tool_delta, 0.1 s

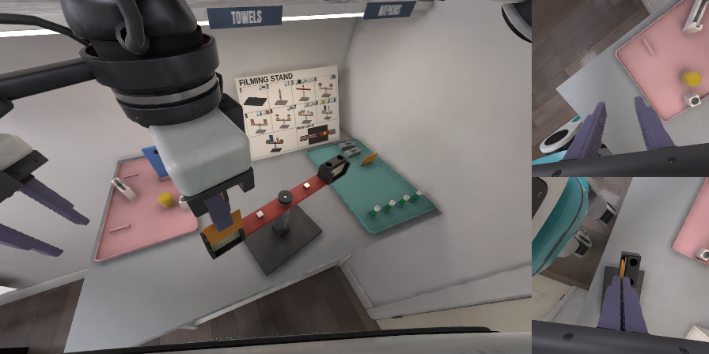R -63 224 124, 1 100 0, -57 0 82, 2. L -352 297 133, 0 100 0, 14 0 99, 45. Base. Head -3 48. Camera 1353, 0 74 67, 100 0 0

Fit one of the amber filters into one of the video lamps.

R505500506500500500501 L500500500 B500500500
